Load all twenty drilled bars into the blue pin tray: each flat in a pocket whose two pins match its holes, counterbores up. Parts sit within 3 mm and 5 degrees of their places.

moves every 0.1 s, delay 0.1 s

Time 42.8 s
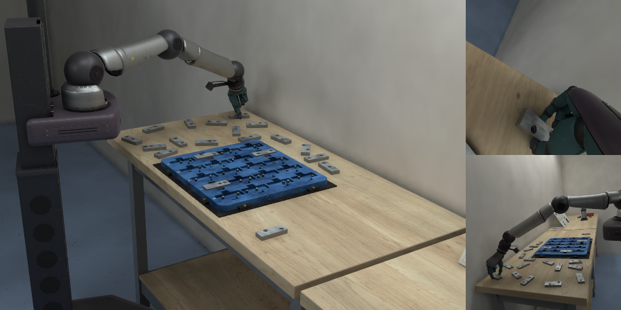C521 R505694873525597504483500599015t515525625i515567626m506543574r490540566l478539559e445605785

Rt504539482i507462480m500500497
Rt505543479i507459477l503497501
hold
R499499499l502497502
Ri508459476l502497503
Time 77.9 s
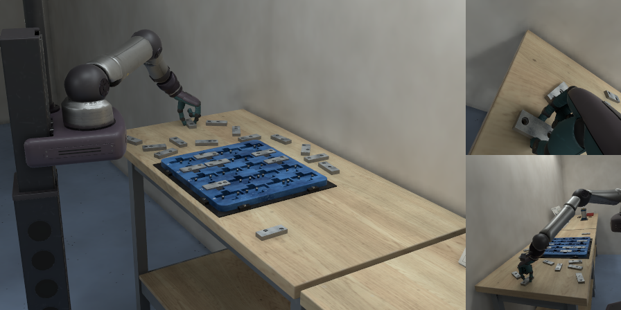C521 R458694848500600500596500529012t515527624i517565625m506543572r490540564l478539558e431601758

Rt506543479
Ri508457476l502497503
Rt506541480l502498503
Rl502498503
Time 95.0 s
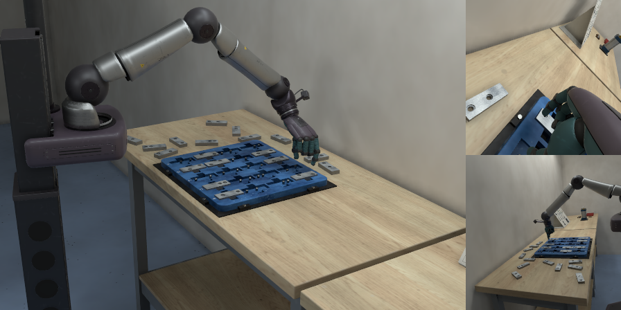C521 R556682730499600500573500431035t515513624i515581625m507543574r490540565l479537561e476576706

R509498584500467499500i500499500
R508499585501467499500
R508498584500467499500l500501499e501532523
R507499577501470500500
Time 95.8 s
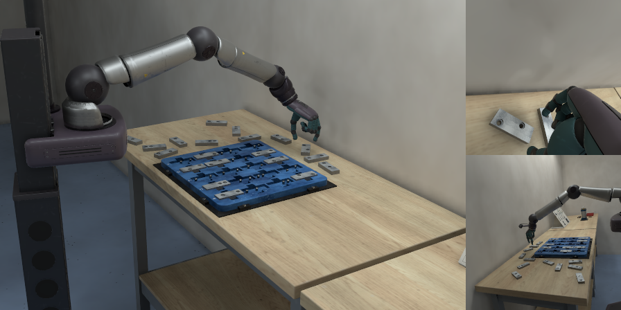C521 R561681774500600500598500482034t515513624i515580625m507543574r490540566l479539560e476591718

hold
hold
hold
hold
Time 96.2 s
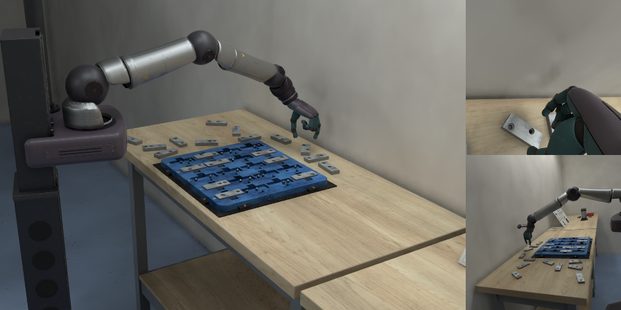C521 R561681778500600500599500487034t515513624i515580625m507543574r490540566l479539560e475594720

hold
hold
hold
R499498498
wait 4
R501512501500501500500t500505500i500495500
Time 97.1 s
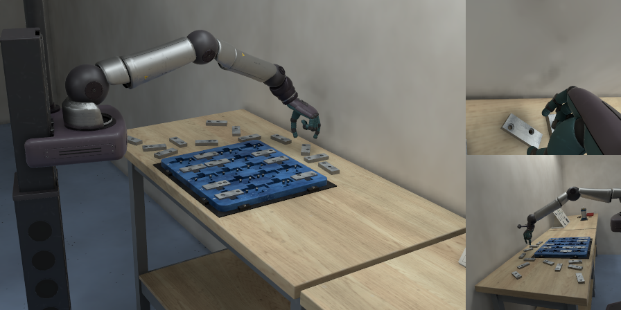C521 R561681778500600500599500487034t515513624i515580625m507543574r490540566l479539560e475594720

R502525504
R502534505i500495500
R502533504500501500500t500504500i500495500
R501524501t500504500i500495500
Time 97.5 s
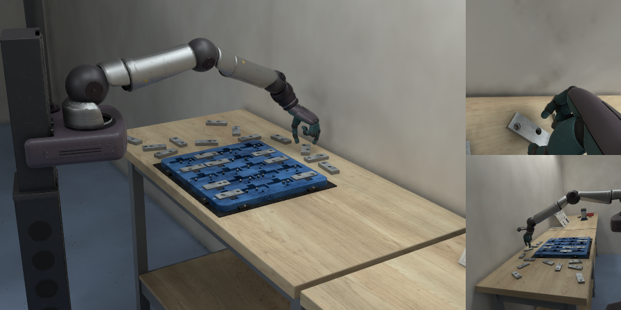C521 R562688779500600500599500486027t515518624i515575625m507543574r490540566l479539560e475600722

R500515500t500504500i500495500
Rt500504500i500494500
R499503499t500504500i500494500
Rt499504500i500494500
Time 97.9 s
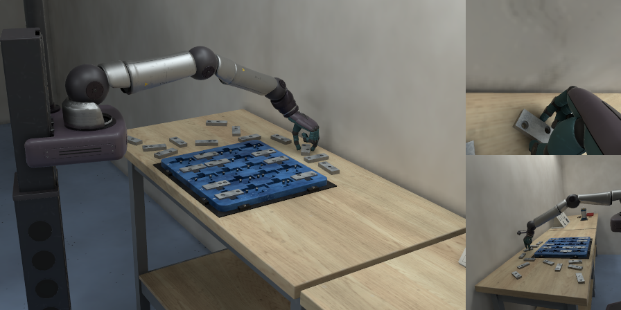C521 R562694779500600500599500486018t515523624i515568626m507543574r490540566l479539560e475606724

Rt500504500i501494500
Rt500501500i500497500
Rt502517495i503482494m500500499r500500499l500501498
Rt503533487i506467484m500500497r500500497l501500497
Rt505544479i509458476l501500497
Rm500500497l503497501
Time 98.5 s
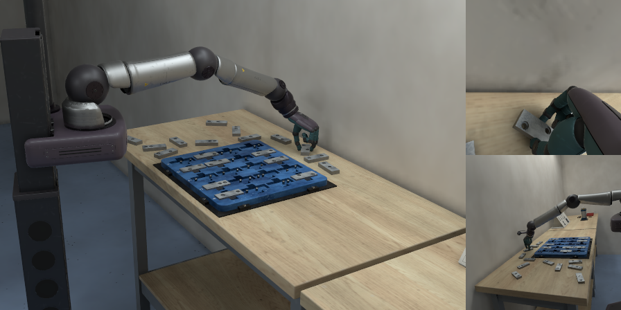C521 R562694779500600500599500486013t515526624i515564625m507543572r490540564l479539558e475607724

Ri508460477
Rl502497503
Rt505541480i508459476l502498503
Ri508458476l501498503
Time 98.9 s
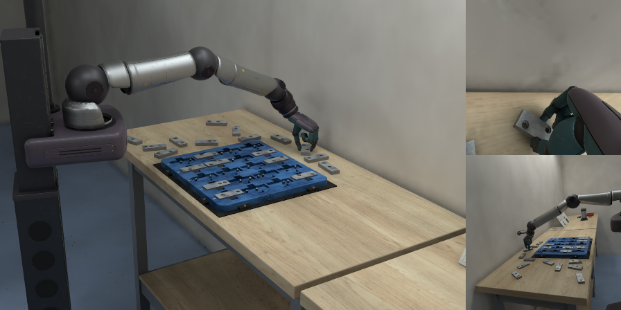C521 R562694779500600500599500486012t516527624i516565625m507543570r490540563l481535560e475607724

Rl501499502
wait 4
R499493498
R499486497500501500500
R496476490500504500500
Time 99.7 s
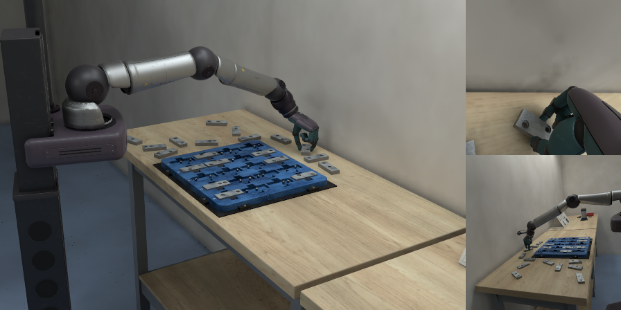C521 R562693779500600500599500486012t516528624i516565625m507543570r491540563l481534562e475606724

R492468479500509500500
R487467463500517500500e501451484
R482470447500525500500
R476480433500532500500
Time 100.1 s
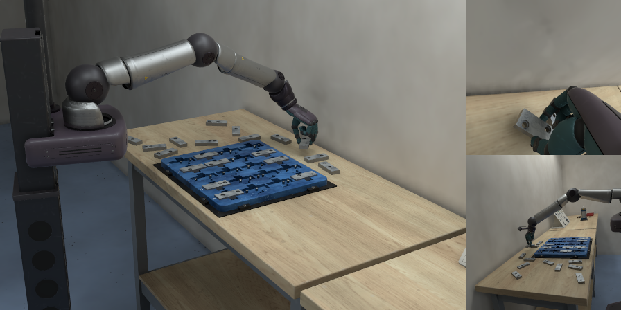C521 R560685773500600500597500476012t516528624i516565625m507543570r491540563l481534562e475596721

R473488423500537500500
R470494417500539500500
R470498415499540501500
R472500420499538501500e499477479
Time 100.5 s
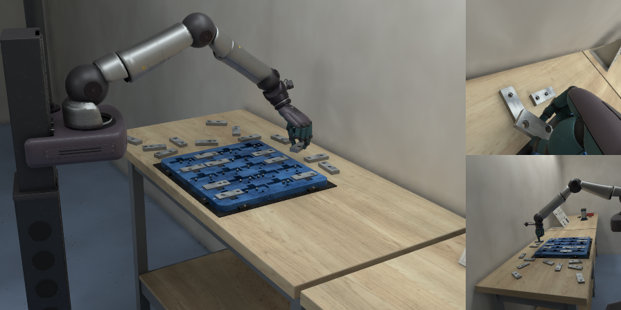C521 R551681748501600501578500438012t516528624i516565625m507543570r491540563l481534562e473578714

R475503430499534501500e502486482
R481508446499526501500e503494486
R486512461500519501500e504500491
R491510477500511500500e504503495
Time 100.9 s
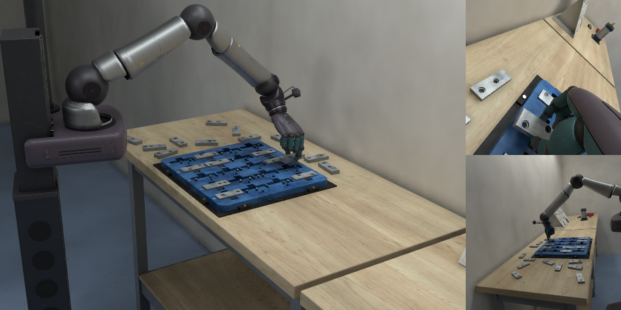C521 R546683731500600500557500418012t516528624i516565625m507543570r491540563l481534562e473574710

hold
R497502495
hold
hold
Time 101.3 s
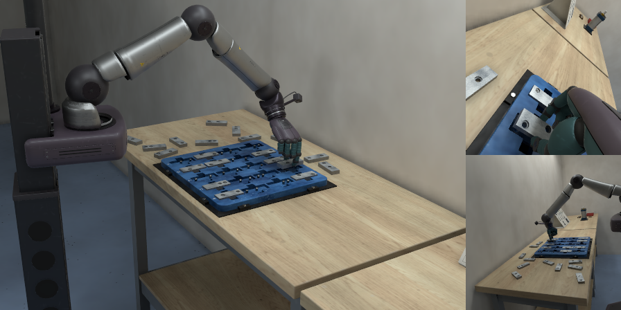C521 R544685727500600500552500414012t516528624i516565625m507543570r491540563l481534562e474574708

hold
R499502499500501500500
R499504500500502500500
R499506500
R500505500
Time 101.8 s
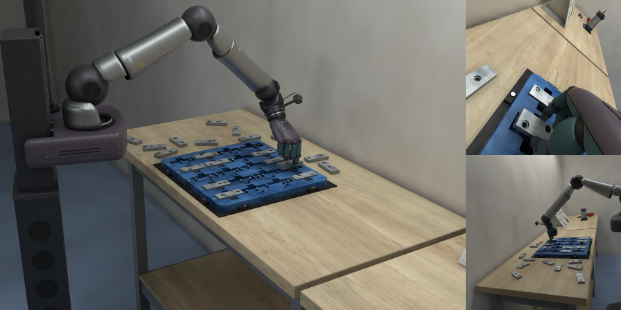C521 R544686727500600500550500414012t516528624i516565625m507543570r491540563l481534562e474575709

R499505499
R499505499
R499507499
R499508499
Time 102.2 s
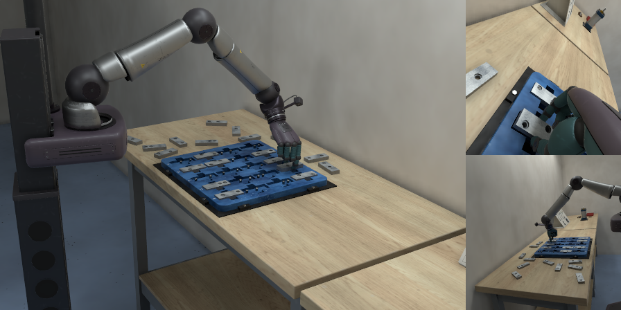C521 R544688727500600500550500413012t516528624i516565625m507543570r491540563l481534562e475577709

hold
hold
hold
hold
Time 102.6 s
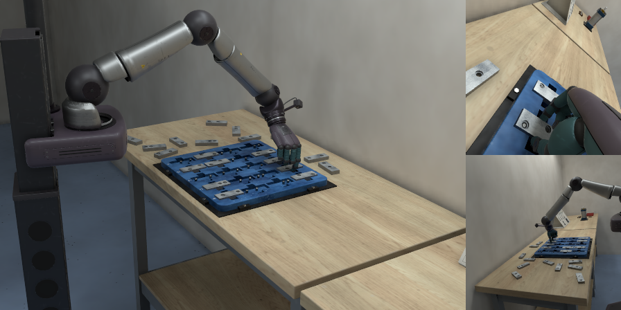C521 R544690727500600500550500413012t515528624i516565625m507543570r491540563l481534562e475578710

R500500499t503531487i505466484l500500501
Rt501511497i502488497l500500501
Rt500499500i500501500l501500500
R499498499t500498500i499504500l501500500
R499494499t500496500i499505500
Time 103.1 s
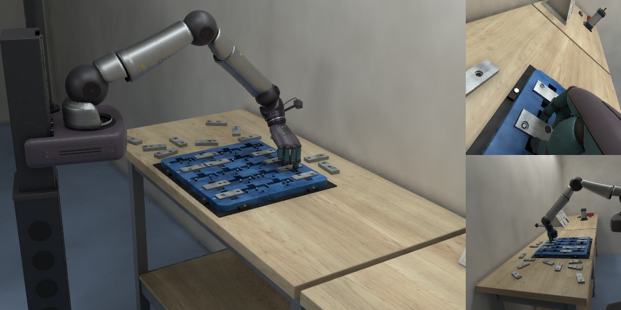C521 R544690727500600500550500413015t515525624i516567626m507543570r490540563l481534562e475578710

R499489500500499500500t500486500i499515500m500500502r500500501l499502499
R499482506500495500500i499512500m500500503r500500502
R499477515500490500500t500492500m500500503l499503497
R499478529500481500500m499500502r500500502l499503499
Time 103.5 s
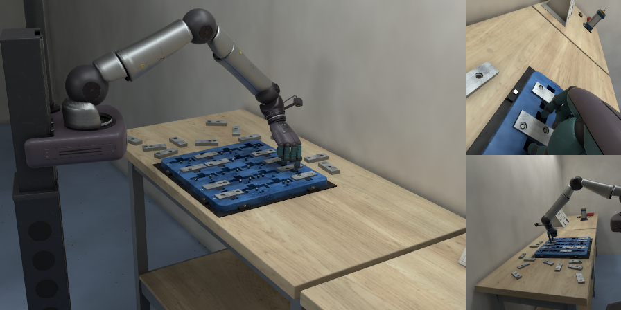C521 R544687728500600500552500415034t515513624i515580626m507543572r491540564l480536561e474575710

R498482542500473500500l500503499
R498489554500464500500m500500501e492493508
R498494562500459500500i500499500l500501500
R497497567500456500500t500501501
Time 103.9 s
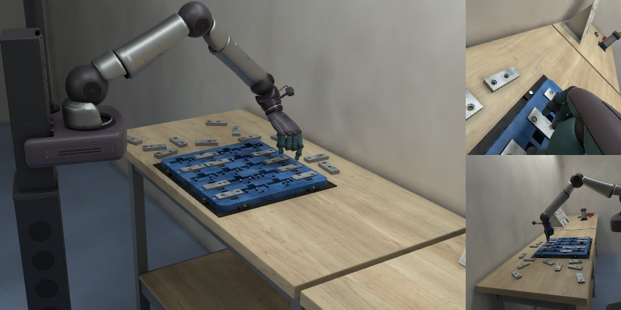C521 R544682741500600500574500433035t515512624i515581626m506543574r491540566l479539559e471572712

R497498569501455500500
R497498570501454500500t500501500
R497499570501454500500
R498499570501454499500e508516502
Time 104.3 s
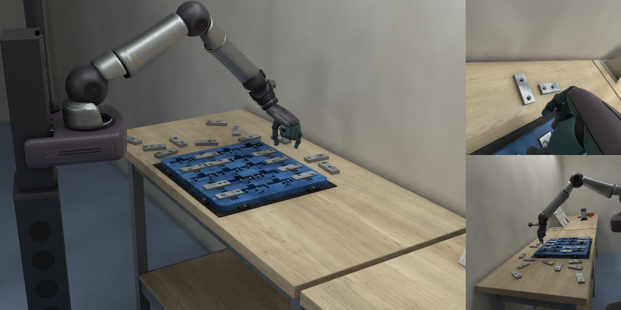C521 R543681762499600500596501474033t515513625i515580626m507543574r491540566l479539560e470573715

R498499570501454499500
R498499570501454499500
R498499568501454500500
R499499563501458499500
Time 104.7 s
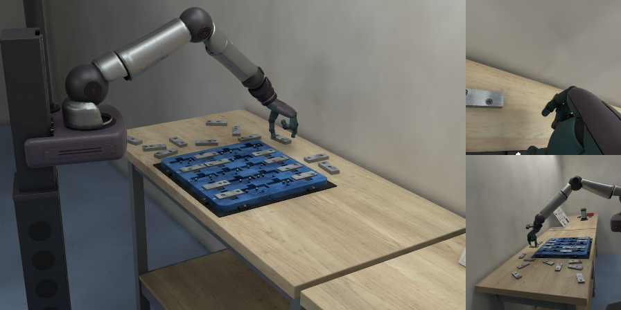C521 R542681784499600499598501522033t515514624i515580626m507543574r491540566l479539560e474581715

R500498555501463499500
R500498542501471499500
R500498528501479500500
R500499515
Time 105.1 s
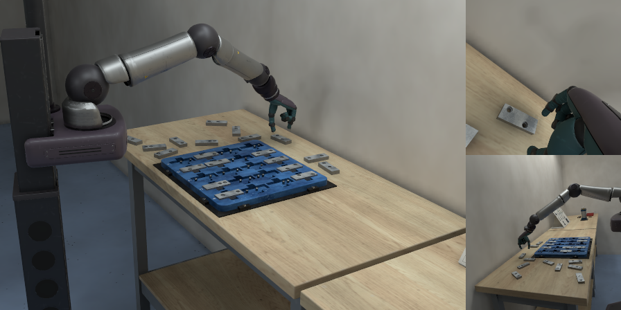C521 R542681799500600499584501554033t515514624i515580626m507543574r491540566l479539560e477590715

hold
R500499502501498500500
hold
hold
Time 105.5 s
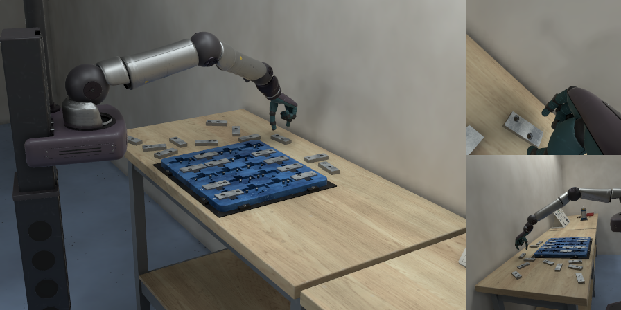C521 R542681803500600499578501563033t515514624i515580626m507543574r491540566l479539560e478594715

hold
R500512502501501500500t500505500i500495500
R500525505
R500534505500502500500i500495500
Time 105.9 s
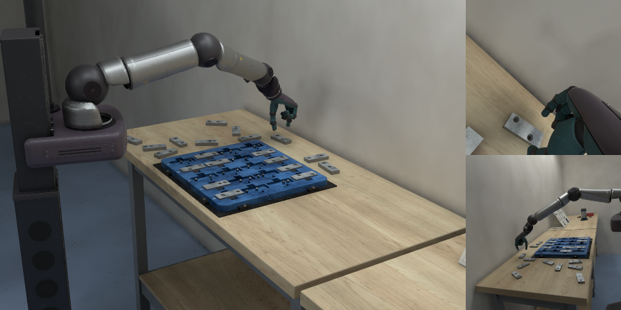C521 R542684804500600500578500563028t515517624i515576626m507543574r491540566l479539560e478596716

R500534504t500504500i500494500
R500524502i500494500
R499515500t500504500i500494500e500517502
R499507499t500504500i500494500e501511500
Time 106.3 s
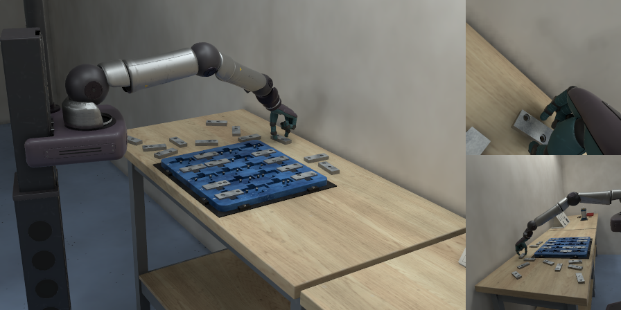C521 R543692806499600500579501562022t515520624i515571626m507543574r491540566l479539560e477603719

R499503499t500504500i500494500e501508501
Rt500504500i500496500
Rt500504500i500500499
Rt500508498i501489497
Rt502525492i505473490m500500497r499500497l500500498
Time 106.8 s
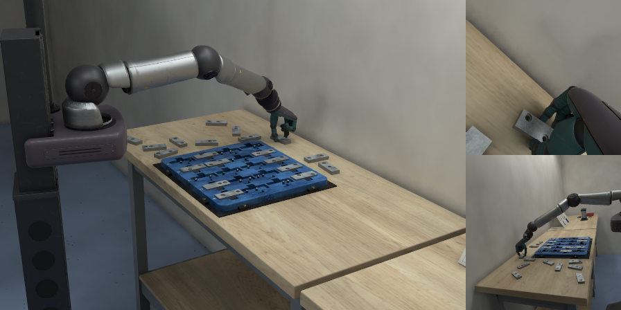C521 R543694806500600500579500562016t515524624i515566626m507543574r491540566l479539560e478605719

Rt504539483i508460480l501500497
Rt505543480i507458476m500500497r500500497
Rm500500497r500500498l503497502
Rt508542480m500500498
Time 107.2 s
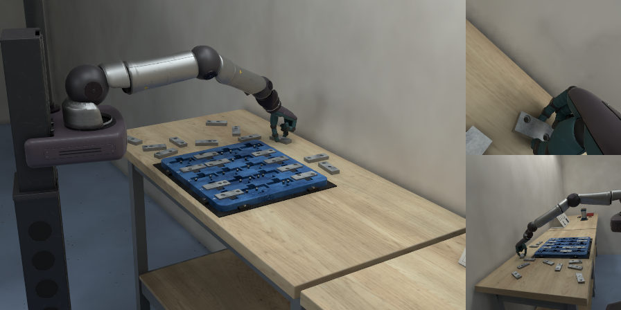C521 R543694806500600500579500562013t513526624i516564625m507543571r490540563l479539557e477605719

hold
Rl502498503
Rt507541480
hold
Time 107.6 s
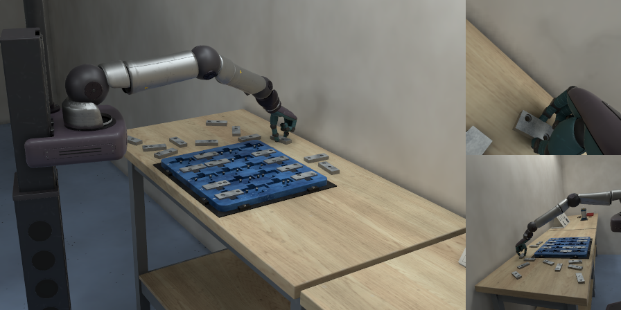C521 R543694806500600500579500562012t514527624i516564625m507543569r490540562l481535560e477605719

hold
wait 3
R499493498
R499486497500501500500
R497476492500505500500
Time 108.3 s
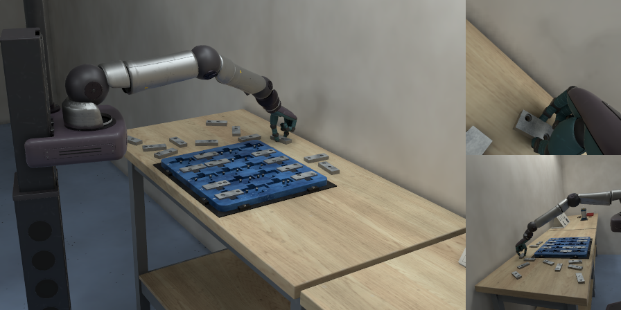C521 R543693806500600500579500561012t514527624i516565625m507543569r490540562l481534562e478604719

R493469483500510500500
R488467470500519500500
R484470457500527500500
R480480445500535500500e478436500
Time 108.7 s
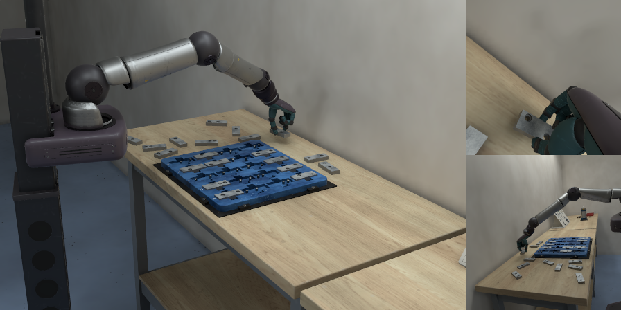C521 R540684799500600500587500549012t514527624i516565625m507543569r490540562l481534562e476589717

R477488436500540500500e475443504
R476495431500544500500e474453505
R475497429500545500500e476462505
R475498428499546500500e479469503
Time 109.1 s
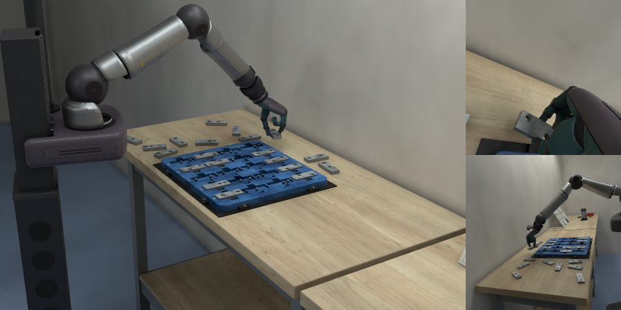C521 R534681783499600501599500514012t514527624i516565625m507543569r490540562l481534562e470575718

R474498429499546500500e483475501
R474499429499546500500e487480499
R474499430499546500500e491484496
R474499430499545500500e494487494
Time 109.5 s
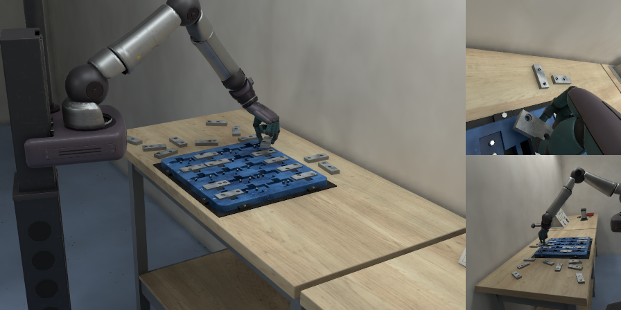C521 R526681759500600501592500461012t514527624i516565625m507543569r490540562l481534562e463564718

R474500430499545500500e497489491
R475501436499542501500
R478504443499537501500
R483508457499528501500
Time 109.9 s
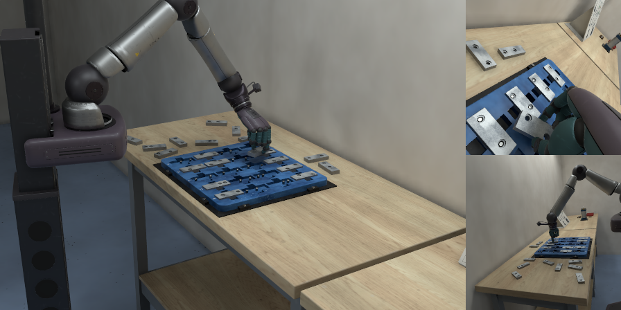C521 R520681741501600501570500428012t514527624i516565625m507543569r490540562l481534562e462561716

R487512469499520501500
R491511481499512501500
hold
hold
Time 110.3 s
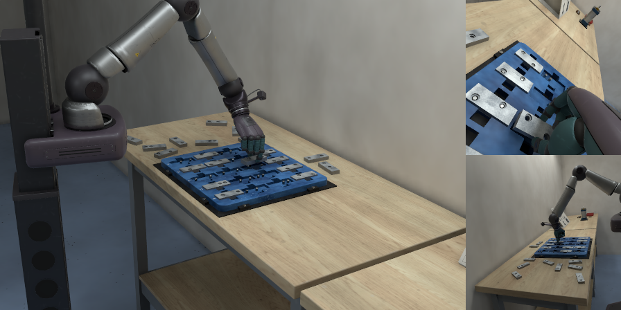C521 R516685732500600500553500415012t514527624i516565625m507543569r490540562l481534562e463562715

R499500498500501500500
hold
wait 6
R499502500500503500500
R499504501500506500500
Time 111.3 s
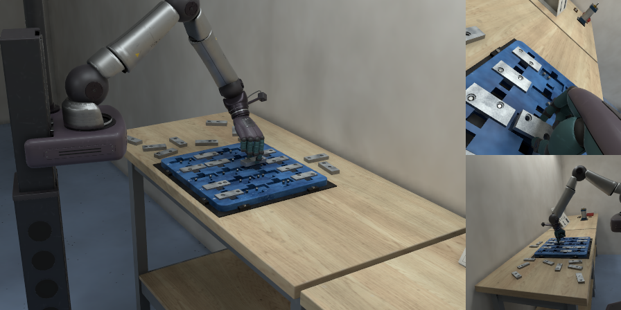C521 R516685731500600500551500414012t514527624i516565625m507543569r490540562l481534562e463562715

R499506501500506500500
R499506500
R500506499
R500506498
